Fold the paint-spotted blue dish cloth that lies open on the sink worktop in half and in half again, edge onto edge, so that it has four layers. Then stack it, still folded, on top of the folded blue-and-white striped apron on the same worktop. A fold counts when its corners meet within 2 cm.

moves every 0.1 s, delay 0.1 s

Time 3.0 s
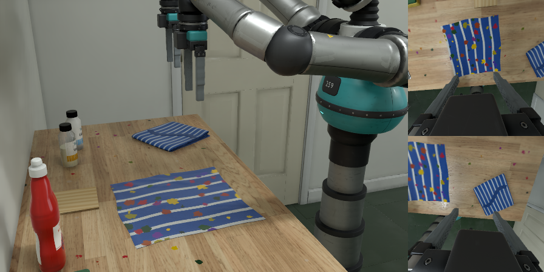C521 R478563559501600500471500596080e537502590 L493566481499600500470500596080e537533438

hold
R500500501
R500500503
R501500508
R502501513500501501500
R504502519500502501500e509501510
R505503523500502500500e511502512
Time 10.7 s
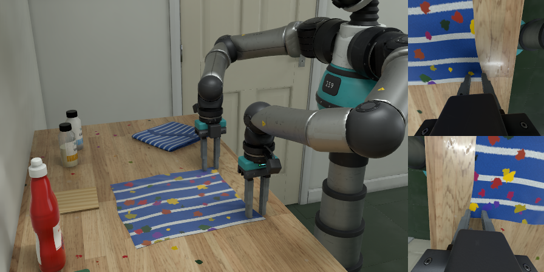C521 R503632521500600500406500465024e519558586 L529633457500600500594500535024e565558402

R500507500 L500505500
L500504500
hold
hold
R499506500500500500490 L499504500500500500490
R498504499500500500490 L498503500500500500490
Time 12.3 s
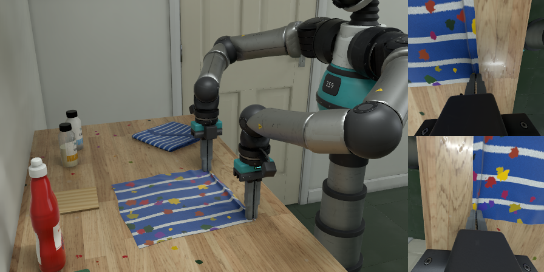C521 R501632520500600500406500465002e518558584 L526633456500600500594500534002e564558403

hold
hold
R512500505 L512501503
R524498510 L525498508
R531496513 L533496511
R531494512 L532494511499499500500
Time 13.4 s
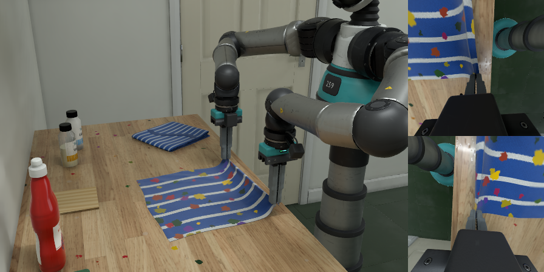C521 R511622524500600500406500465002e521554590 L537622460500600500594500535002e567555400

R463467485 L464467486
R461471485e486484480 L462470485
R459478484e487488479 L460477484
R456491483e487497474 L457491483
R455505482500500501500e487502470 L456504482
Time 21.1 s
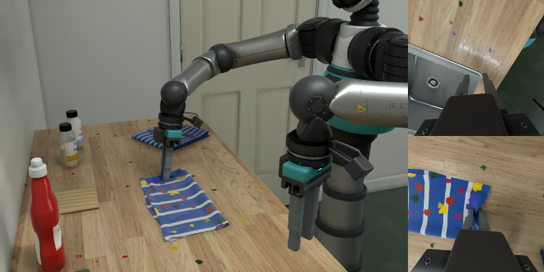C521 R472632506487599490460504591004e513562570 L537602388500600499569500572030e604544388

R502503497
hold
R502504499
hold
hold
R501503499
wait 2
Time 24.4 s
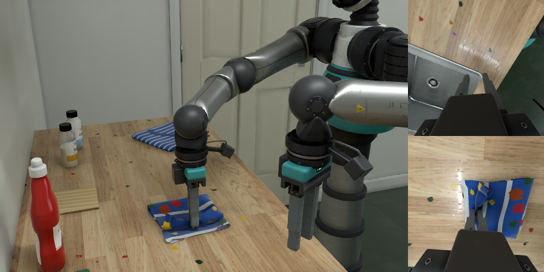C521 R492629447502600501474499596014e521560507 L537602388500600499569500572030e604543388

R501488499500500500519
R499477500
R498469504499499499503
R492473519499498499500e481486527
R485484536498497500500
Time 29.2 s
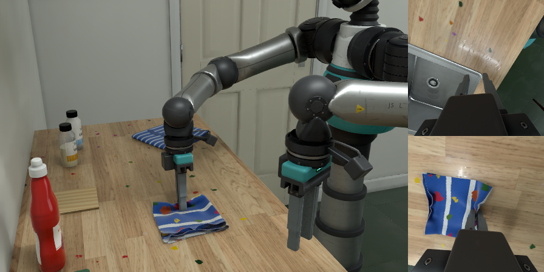C521 R485632467502600494465506594004e511565532 L537602389500600499569500572030e604544388

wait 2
R503488494
R506474487
R508462483
R508456486501499499500
R507453496501498500500
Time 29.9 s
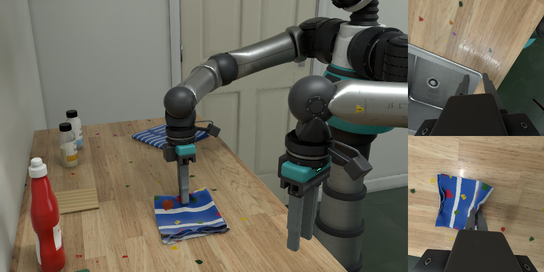C521 R488620462502600494465506594004e511558528 L537602388500600499569500572030e604544388

R507453508502496500500
R506455522503495501500e492476520
R505459532503494501500
R504468540502493501500
R503476546502493500500
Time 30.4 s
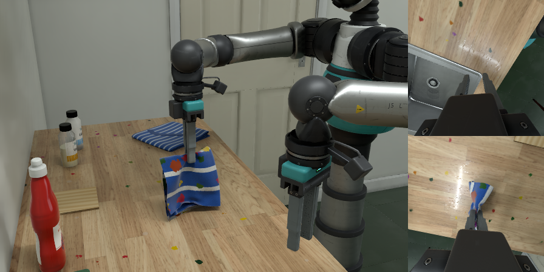C521 R491596471501600498457502590004e507547539 L537602388500600500570500572030e604544388

R502485550502493500500
R501491552501493500500e500494548
R501497554501493500500e504490553
R501499554501494500500e508491552
R501501553500494499500
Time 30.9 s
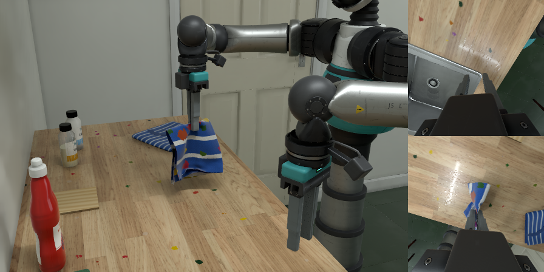C521 R493590498500600500446500584004e509544566 L537602389500600500569500572030e604544388

R500501553500494499500
R500500553501494500500
R501500553501494500500
R501500553501494500500
R500500553500494500500
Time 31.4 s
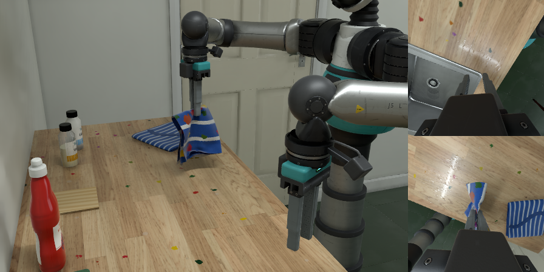C521 R494591527500600500437500578004e521544590 L537602388500600500569500572030e604544388

R500500553500494500500
R500500553501494500500
R500500551501494500500
R500500547501495500500
R501500538501496500500
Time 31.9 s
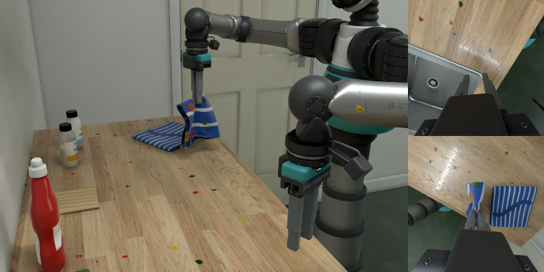C521 R495591555500600500429500570004e538544607 L537602388500600500569500572030e604544388

R500500527501497500500
R500500514500498500500
hold
hold
R499500499501500500500
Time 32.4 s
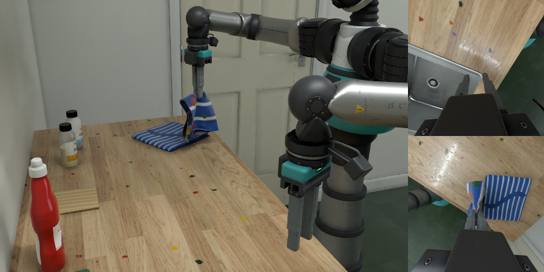C521 R496591564501600500426501567004e543543611 L537602389500600500569500572030e604544388

hold
R500500500
hold
hold
hold
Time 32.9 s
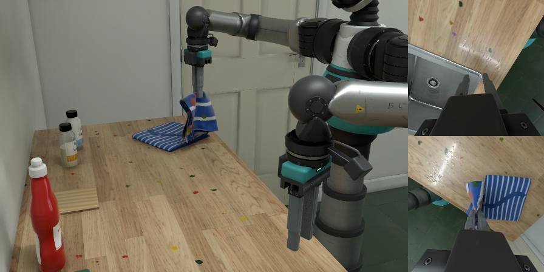C521 R495591564501600501426500567004e543543610 L537602388500600499569500572030e604544388

hold
hold
hold
hold
hold
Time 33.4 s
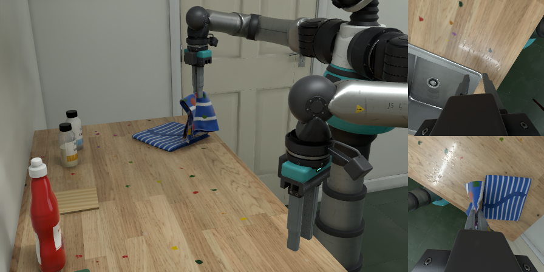C521 R495591564501600501426500567004e543543610 L537602388500600499569500572030e604544388

hold
hold
hold
hold
hold
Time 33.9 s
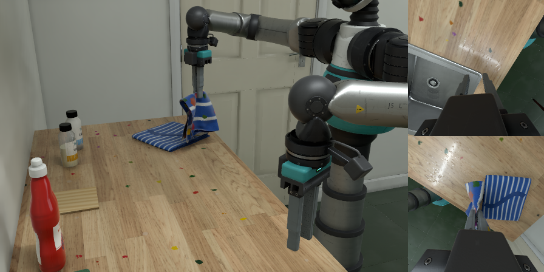C521 R495591564501600501426500567004e543543610 L537602388500600499569500572030e604544388

hold
hold
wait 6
R492507507
R484514514
R481518517
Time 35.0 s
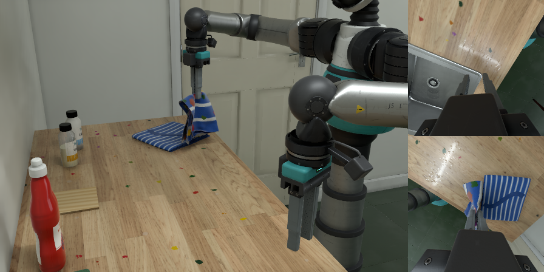C521 R492594567501600500426500567004e543544610 L537602388500600500569500572030e604544388

R481518517
R480519517
R479521518
R480523518
R480524518
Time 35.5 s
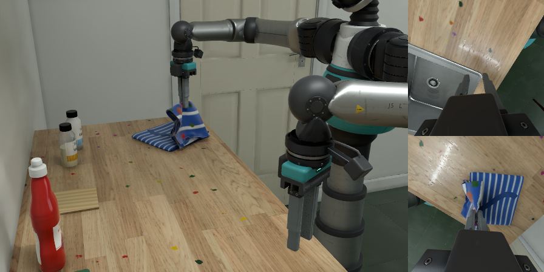C521 R483603576501600500426501567004e541545609 L537602388500600499569500572030e604544388

R479525519e493503495
R478525519
R479525519
R480525518
R481523517501500501500
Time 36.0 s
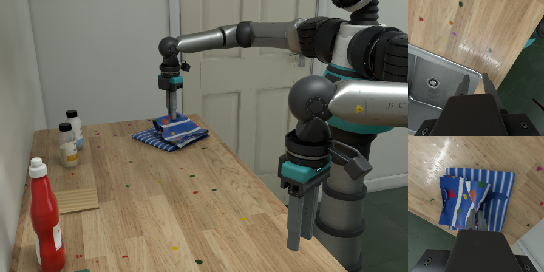C521 R471618587502600500426501567004e535549605 L537602388500600499569500572030e604543388

R482520516
R484516514
R487512511
R493507506
hold
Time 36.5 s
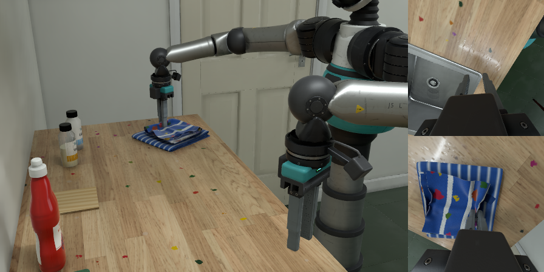C521 R464626593501600500426501567004e530553599 L537602388500600499569500572030e604543388

hold
hold
hold
R498499502500500500510
R496499504500500500524
R494499504
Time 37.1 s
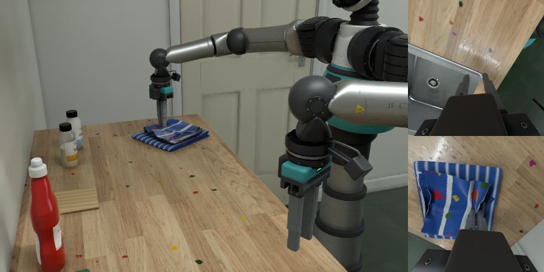C521 R463626594501600500426500567012e529553599 L537602388500600499569500572030e604543388

R495497503500500500519
R498486502
R503474500500500500505
R511466496
R520465492
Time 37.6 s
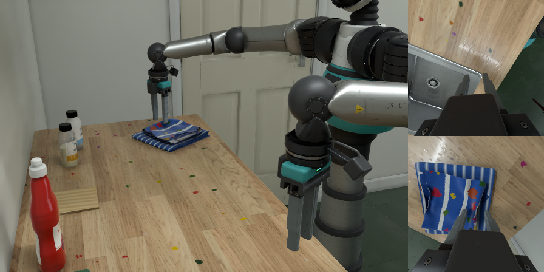C521 R463618595501600500426501567039e531550601 L537602388500600499569500572030e604543388

R531467487
R539471484
R543472482
R544473481
R543473482
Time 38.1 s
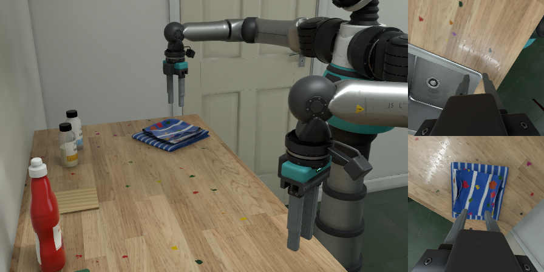C521 R481601587500600501426499567039e546544612 L537602388500600500569500572030e604543388

R541475483
R533480486
R523486490
R511493495
R504498498
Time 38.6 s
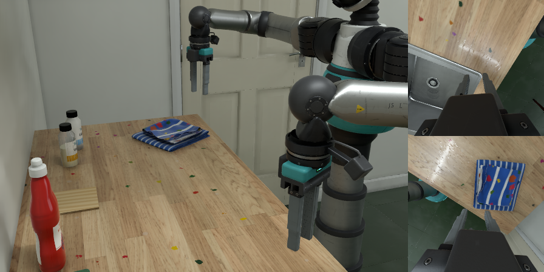C521 R498591580500600501426499567039e554541616 L537602388500600500569500572030e604543388

hold
hold
R489509494500496500504
R478518487500492500500
R469526481500489500500
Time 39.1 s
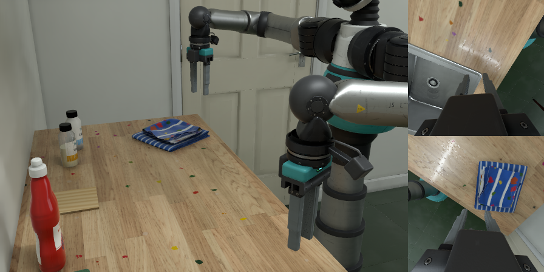C521 R494594577501600501422500563043e549542614 L537602388500600499569500572030e604543388

R465529480500488501500
R464530479500488502500e468509480
R466531480500488501500e470508478
R470531483501488501500
R478532487501489502503
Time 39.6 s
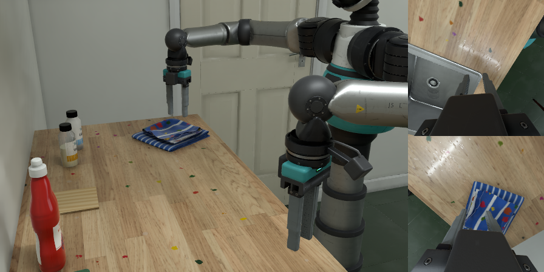C521 R476610567500600501410500544043e533548603 L537602388500600499569500572030e604543388

R488529493500492502500
R496523498500495501496
R499513501
hold
R500500500
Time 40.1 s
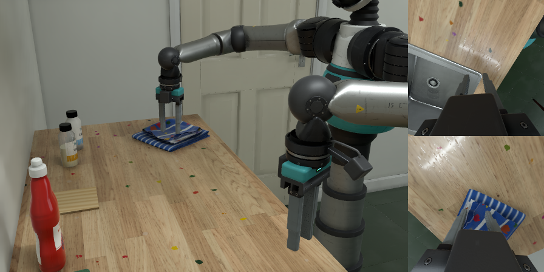C521 R473620565499600501407499537042e530551600 L537602388500600499569500572030e604543388

hold
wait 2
R500503500
R499508500
R499513500
R499516500
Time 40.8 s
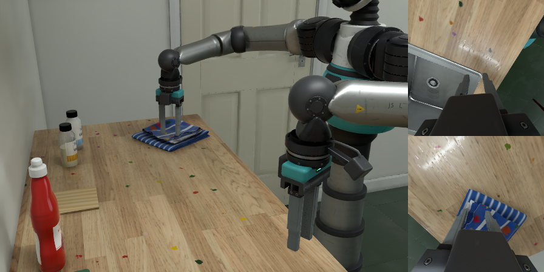C521 R472623565499600501407499537042e530552600 L537602388500600499569500572030e604543388

R500514500
R500508500
R500504501
hold
hold
R500502500500500500495
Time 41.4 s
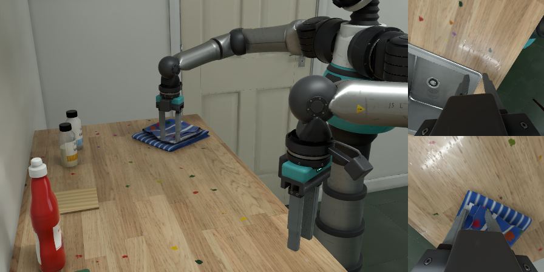C521 R472627565499600501407498537042e530553599 L537602388500600500569500572030e604543388

R501502500
R502502500499500500493
R503502499
R504502499500500499497
hold
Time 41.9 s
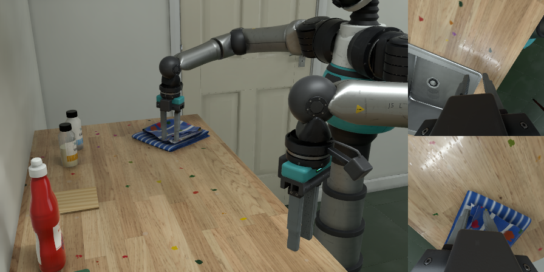C521 R473627565498600501407497537030e530553600 L537602388500600499569500572030e604543388

R503502499500500499497
R504502499
R504502499
hold
hold
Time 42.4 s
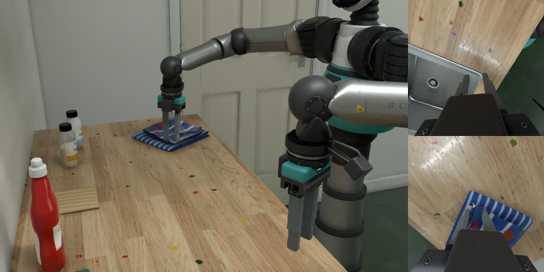C521 R474627565498600501407497537027e530553600 L537602388500600499569500572030e604543388

R502502500500500499497
R503502499
R504503499500500499497
R504502499
R505502499500500499497
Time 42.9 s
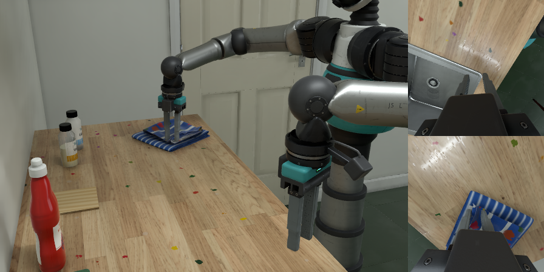C521 R474627565498600501407497537022e531553601 L537602388500600499569500572030e604543388

R505503499
R504502499
R504502499
hold
hold
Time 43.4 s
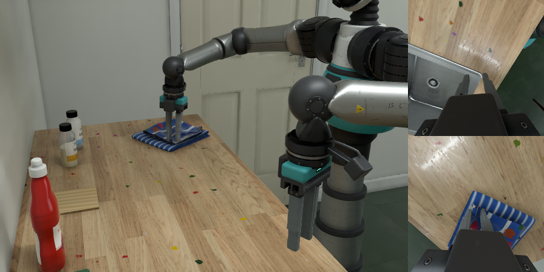C521 R475627564498600502407497537019e531553601 L537602388500600499569500572030e604543388

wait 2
R502497500499500499503
R503491500499500499508
R501484500
R500480499500500500511
R500481499
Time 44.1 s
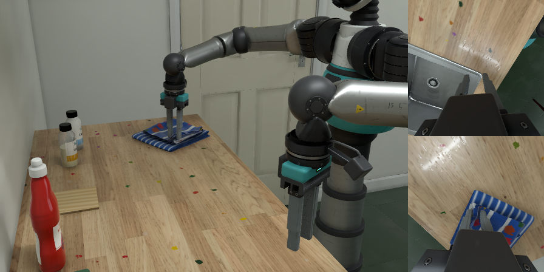C521 R476622564498600501407498537019e532551602 L537602388500600499569500572030e604543388

R500485500
R500492501
hold
R500500500
hold
R500500499500500500487
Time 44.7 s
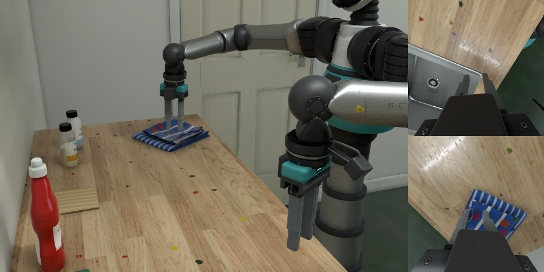C521 R476617564498600501407498537030e532550602 L537602388500600499569500572030e604543388

R500504496500500499500
R499507493500499499477
R499509492499499498500
R499510493499500499488
R499511494500500499500
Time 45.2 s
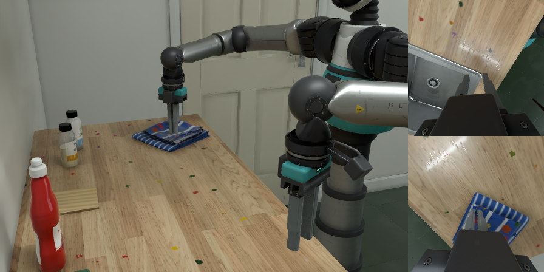C521 R476621561500600500407500536000e530552600 L537602388500600499569500572030e604543388

R499512496
R500513498
R501513499
R500508500
hold
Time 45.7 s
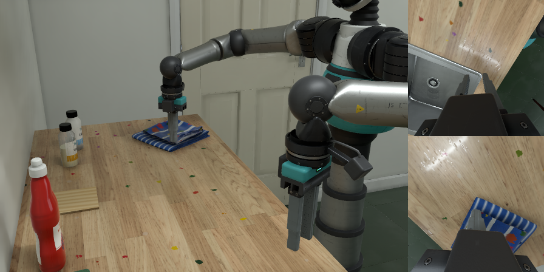C521 R475626560501600500407501536000e529554599 L537602388500600499569500572030e604543388

hold
R500500500
R500500500499500500500
R500501500
R500502500
R500503500
